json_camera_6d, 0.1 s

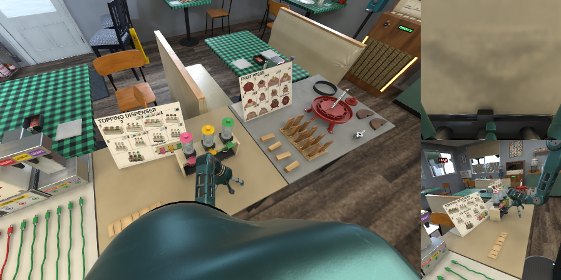R 54 228 839, 1 58 81, -100 -5 5, 148, tips 0 -109 135, 94 54 138, -94 54 138. Base. Head -25 55. Camera 847, 0 -57 -82
{"arm": {"position": [0.054, 0.228, 0.839], "rotation": [-0.071, 0.811, -0.581, -0.997, -0.053, 0.048], "gripper": 0.148, "thumb": [0.000, -0.109, 0.135], "index": [0.094, 0.054, 0.138], "middle": [-0.094, 0.054, 0.138]}, "base": [0.000, 0.000, 0.000], "head": [-0.438, 0.959]}

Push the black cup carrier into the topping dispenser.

{"arm": {"position": [0.060, 0.238, 0.832], "rotation": [-0.072, 0.805, -0.589, -0.997, -0.051, 0.053], "gripper": 0.148, "thumb": [0.000, -0.109, 0.135], "index": [0.094, 0.055, 0.138], "middle": [-0.094, 0.054, 0.137]}, "base": [0.000, 0.000, 0.000], "head": [-0.438, 0.959]}
